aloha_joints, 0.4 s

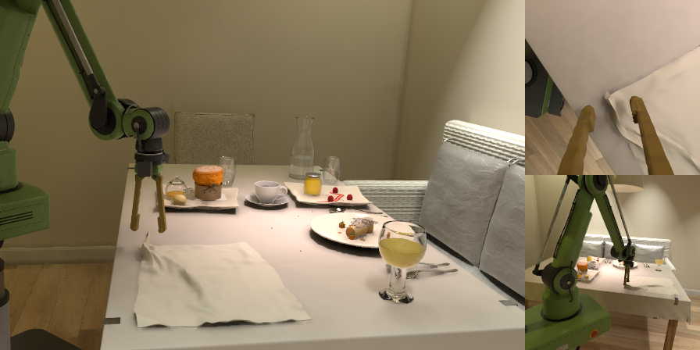R joints 79 25 149 1 90 73, 151 -541 61, 0 -1 -100, 47 -88 0, 52. Torso joints 180. Camera -790 -1472 499, 82 53 -22, 55 -83 6
[1.379, 0.432, 2.593, 0.011, 1.563, 1.269, 0.55, 0.180]

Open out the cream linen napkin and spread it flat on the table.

[1.380, 0.418, 2.577, 0.011, 1.561, 1.269, 0.55, 0.180]
